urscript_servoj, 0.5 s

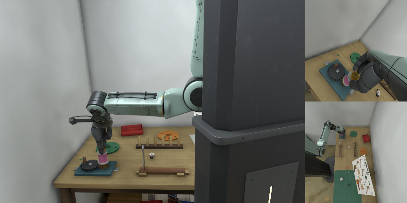R joints -62 -1 91 -35 -75 71, 378 337 871, 0 0 -100, 100 -7 0, 35, tips 20 29 148, 30 83 149, 8 83 150, -13 49 80. Torso joints 834. Base. Camera -502 328 1321, 93 -24 -29, -26 -96 -5
servoj([-1.0815, -0.0217, 1.5800, -0.6063, -1.3104, 1.2412])
rq_move(178)
set_thumb([0.020, 0.029, 0.148])
set_index([0.030, 0.083, 0.149])
set_middle([0.008, 0.083, 0.150])
set_ring([-0.013, 0.049, 0.080])
set_torso([0.834])
set_base([0.000, 0.000, 0.0000])

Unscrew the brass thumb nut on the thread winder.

servoj([-1.1120, 0.2442, 1.2504, -0.5821, -1.7732, 1.9852])
set_index([0.030, 0.084, 0.149])
set_base([0.000, 0.000, -0.0001])
